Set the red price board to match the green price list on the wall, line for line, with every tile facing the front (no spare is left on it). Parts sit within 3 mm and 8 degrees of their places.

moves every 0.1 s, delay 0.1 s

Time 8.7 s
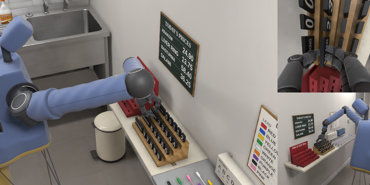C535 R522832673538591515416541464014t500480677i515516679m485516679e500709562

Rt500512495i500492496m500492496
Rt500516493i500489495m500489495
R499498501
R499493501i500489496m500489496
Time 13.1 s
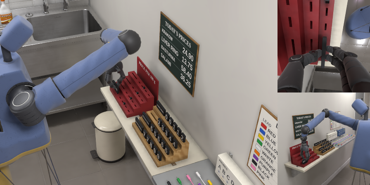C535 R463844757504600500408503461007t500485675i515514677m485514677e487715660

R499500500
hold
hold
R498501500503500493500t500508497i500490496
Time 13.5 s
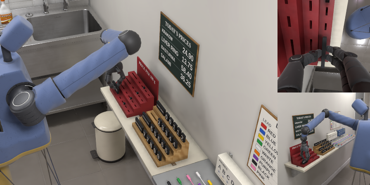C535 R463845757504600500408503461007t500485675i515514677m485514677e487716660

R497503500505500486500t500507498i500491496m500490496e491490507
R495503499507500483500t500506498i500492497m500492497
R495503499507500483500t500506498i500493497
R496504499507500483500t500506498i500494498m500493498
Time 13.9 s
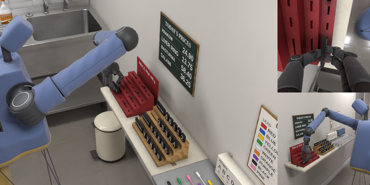C535 R462846757525596509411526462008t500483676i515514677m485514677e483711663

R497504499506500484500m500494498
R498502500504500490500i500495499
hold
Rt500507497m500495499
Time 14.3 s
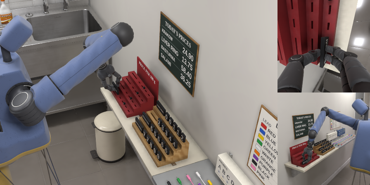C535 R462847757538591515416541464009t500482677i515514677m485513677e479709668

R501501501500500499500
Ri500496499
hold
Rt500505498i500497499m500497499
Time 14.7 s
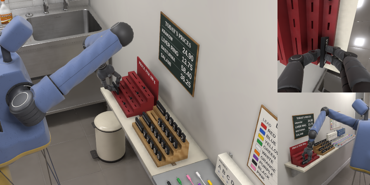C535 R462847757539591515416541464009t500482677i515514677m485514677e478709668

Rt500502500i500499500m500499500
Rt500499500i500501500m500501500
Rt500497500i500502500m500502500
Rt500496500i500503500m500503500
Rt500494500i500503500m500503500
Ri500503500
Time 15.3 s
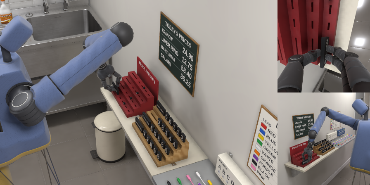C535 R462847757539591515417542464013t500482676i515517677m485517677e478709668

Rt500492502m500502500
R500498500t500492502i500501500m500501500
R499492500t500490503e499495498
R499485500t500490503e498490495
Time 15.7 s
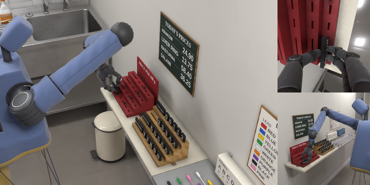C535 R462846757539591515417542464021t500476677i515519677m485519677e478708668

R498473499t500499500i500501500m500501500e498484490
R500464494t500503499m500502500e500479483
R508462482t500504499i500502501m500502501e506477471
R517467470e513479460
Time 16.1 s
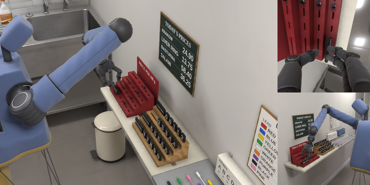C535 R463833754539591515417542464023t500475677i515520677m485521677e478699661

R524477461e519485453
R526485457t500501500e520490452
R527492455e520494450
R527492455e519496449
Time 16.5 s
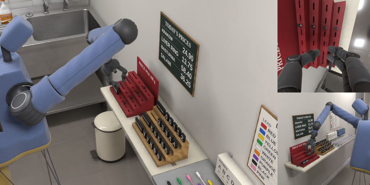C535 R475826736539591515417542464022t500477677i515521678m485521678e485693640

R527492455e518497448
R527493455e516498447
R527493455e515500445
R527492456e513501444
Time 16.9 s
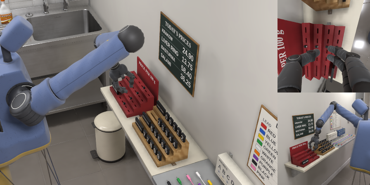C535 R487824717539591515417542464022t500477677i515521678m485521678e492692617

R528492456e511502443
R527494455e509504442
R527493455e506505441
R527492455e504506440
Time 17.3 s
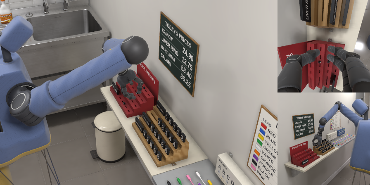C535 R499821697539591515416541464022t500477677i515521678m485521678e495693593

R527492456500500500500e502508440
R527493455e499510440
R527492455e497511441
R527492455e495513442
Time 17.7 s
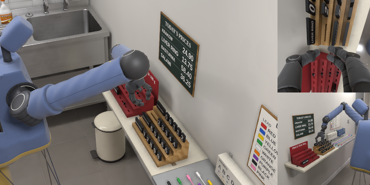C535 R511818678538591516416541464022t500477677i515521678m485521678e495696567

R527492456e493514443
R527493456e491516445
R527493455e489518446
R527495456e490522448
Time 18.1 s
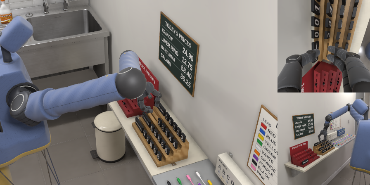C535 R524816659538591516416541464022t500477677i515521678m485521678e491702543

R526502458e495536450
R524509463e497539457
R517516476
R507516491
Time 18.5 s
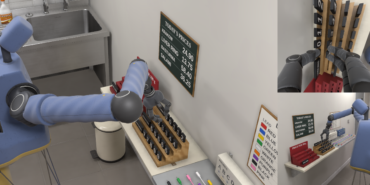C535 R534819644538591516416541464022t500477677i515521678m485521678e489714527

R501510500
hold
R498499500
hold
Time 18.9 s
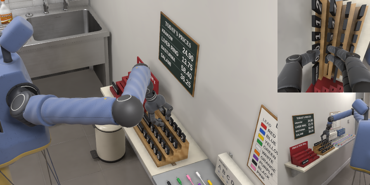C535 R535822644538591515416541464022t500477677i515521678m485521678e489716527

hold
hold
R498504501
R498510500
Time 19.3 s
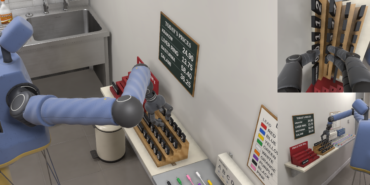C535 R535823643538591515416541464022t500477677i515521678m485521678e490716527

R498516500
R499518500e506519497
R499516500e506522496
R499512500e505521496
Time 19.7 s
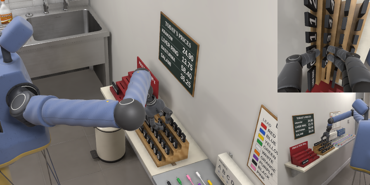C535 R535831643538591515416541464022t500477677i515521678m485521678e492722527

R498506501
R498501501
hold
R498498500500501500500
